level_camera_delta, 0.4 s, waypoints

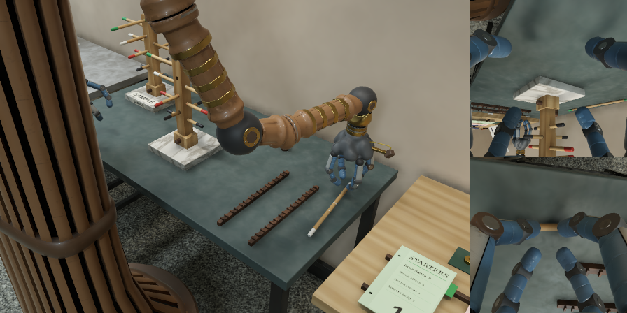R 361 844 1105, 0 100 0, -99 0 -17, 36, tips 0 -27 179, 28 0 179, 0 28 179, -28 0 178. L -512 776 1396, 54 84 -6, -51 39 77, 120, tips 0 70 179, 70 0 179, 0 -70 179, -69 0 179. Camera 1657, 0 56 83, 100 -1 0

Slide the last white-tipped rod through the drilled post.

R502510501500500500489t500507499i492500498m500492498r508500498 L499500500500499500499i499500500m500500500r500500500
